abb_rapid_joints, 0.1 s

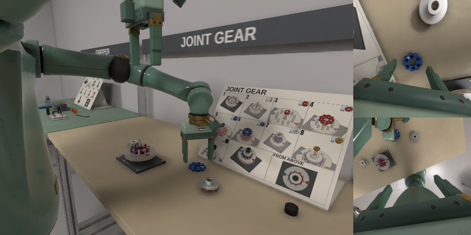R joints 129 20 -88 106 -95 115 -131, 358 -36 351, 0 0 -100, 0 -100 0, 110. L joints 93 4 -107 58 -110 87 -77, 563 28 39, 0 0 -100, -96 28 0, 76. Torso joints 333. Base. Camera 180 -487 338, 49 84 -24, 86 -50 0
T_ROB_R: MoveAbsJ [129.4,20.0,-88.3,105.8,-95.2,114.8,-130.7], vmax, fine, tool0;
T_ROB_R: g_MoveTo 110.0;
T_ROB_L: MoveAbsJ [92.6,3.8,-106.9,57.9,-109.9,86.7,-77.3], vmax, fine, tool0;
T_ROB_L: g_MoveTo 76.3;
Set_torso [332.8];
Set_base [0.0,0.0,0.0];

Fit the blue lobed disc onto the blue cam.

T_ROB_L: MoveAbsJ [91.5,3.5,-107.1,57.0,-110.1,85.8,-77.9], vmax, fine, tool0;
Set_base [0.0,0.1,0.0];
